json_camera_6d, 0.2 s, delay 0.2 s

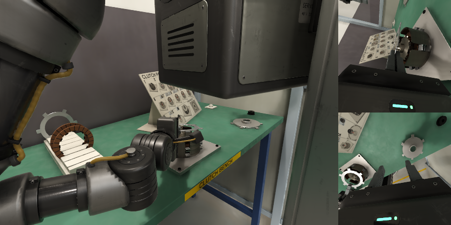R 260 -163 798, 4 96 29, 90 -16 40, 58. L 25 58 575, 29 -12 95, -1 99 12, 2. Base. Camera 328, -4 -96 -29
{"right": {"position": [0.260, -0.163, 0.798], "rotation": [-0.430, -0.246, 0.869, 0.902, -0.164, 0.400], "gripper": 0.058}, "left": {"position": [0.025, 0.058, 0.575], "rotation": [0.956, 0.041, -0.291, -0.005, 0.992, 0.123], "gripper": 0.002}, "base": [0.000, 0.000, 0.000]}

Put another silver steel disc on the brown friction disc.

{"right": {"position": [0.261, -0.163, 0.798], "rotation": [-0.430, -0.246, 0.869, 0.902, -0.164, 0.400], "gripper": 0.058}, "left": {"position": [0.026, 0.061, 0.575], "rotation": [0.955, 0.043, -0.293, -0.007, 0.992, 0.125], "gripper": 0.000}, "base": [0.000, 0.000, 0.000]}
